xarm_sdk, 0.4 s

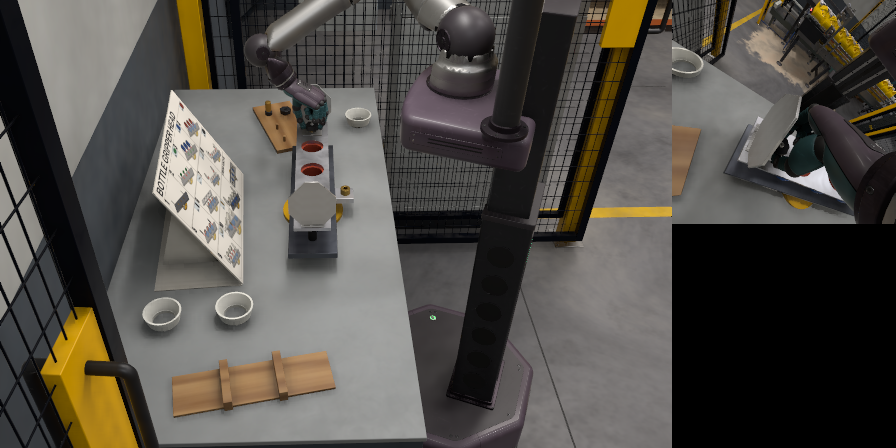R 437 -78 151, -1 0 -100, -95 -30 1, 16, tips 15 26 125, 15 69 125, 7 45 70, -9 41 63, -22 41 56. Base. Camera -146 1282 1033, 27 -72 -63, -93 -36 0
arm.set_servo_cartesian([436.9, -77.7, 150.5, 179.6, -0.2, -72.6])
arm.set_gripper_position(141)
arm.move_thumb(15.4, 25.8, 124.7)
arm.move_index(14.8, 68.9, 125.3)
arm.move_middle(6.5, 44.6, 69.8)
arm.move_ring(-9.5, 40.8, 62.7)
arm.move_little(-21.5, 40.5, 56.4)
base.move(0.0, 0.0, 0.0)

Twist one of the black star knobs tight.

arm.set_servo_cartesian([436.9, -77.7, 150.3, 179.7, -0.1, -72.8])
arm.set_gripper_position(167)
arm.move_thumb(0.1, 25.4, 124.7)
arm.move_index(29.5, 70.2, 125.4)
arm.move_middle(6.5, 44.6, 69.0)
arm.move_ring(-9.5, 40.8, 62.8)
arm.move_little(-21.4, 40.5, 56.5)
base.move(-0.1, -0.1, 0.0)
